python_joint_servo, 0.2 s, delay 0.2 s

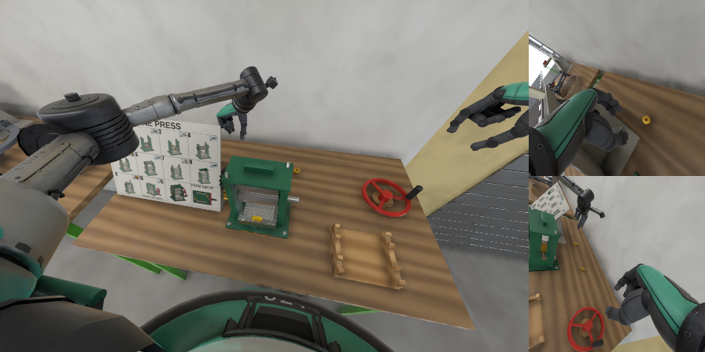R joints 58 89 -45 103 121 -60 -33, 457 -345 345, 11 20 -97, 71 67 21, 21, tips 15 22 125, 15 73 126, 6 44 74, -10 40 66, -22 39 59. L joints 82 28 -86 74 46 -99 103, 597 208 185, -4 2 -100, -50 -87 0, 40, tips 14 -19 124, 24 -74 126, 7 -74 126, -10 -40 66, -21 -39 59. Torso joints 342. Base. Head 10 48. Camera 94 14 574, 63 12 -77, 17 -98 -1
right.servo_j([1.016, 1.560, -0.781, 1.802, 2.115, -1.048, -0.582])
right.gripper.move(0.021)
right.move_thumb(0.015, 0.022, 0.125)
right.move_index(0.015, 0.073, 0.126)
right.move_middle(0.006, 0.044, 0.074)
right.move_ring(-0.010, 0.040, 0.066)
right.move_little(-0.022, 0.039, 0.059)
left.servo_j([1.439, 0.492, -1.496, 1.289, 0.810, -1.731, 1.795])
left.gripper.move(0.040)
left.move_thumb(0.014, -0.019, 0.124)
left.move_index(0.024, -0.074, 0.126)
left.move_middle(0.007, -0.074, 0.126)
left.move_ring(-0.010, -0.040, 0.066)
left.move_little(-0.021, -0.039, 0.059)
torso.move(0.342)
base.move(0.000, 0.000, 0.000)
head.move(0.174, 0.839)

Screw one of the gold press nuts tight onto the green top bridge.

right.servo_j([1.014, 1.560, -0.783, 1.802, 2.117, -1.046, -0.585])
right.gripper.move(0.022)
right.move_little(-0.021, 0.040, 0.059)
left.servo_j([1.285, 0.332, -1.493, 0.918, 0.719, -1.533, 1.871])
left.gripper.move(0.041)
left.move_thumb(0.015, -0.018, 0.124)
left.move_index(0.024, -0.075, 0.125)
left.move_middle(0.007, -0.074, 0.125)
torso.move(0.343)
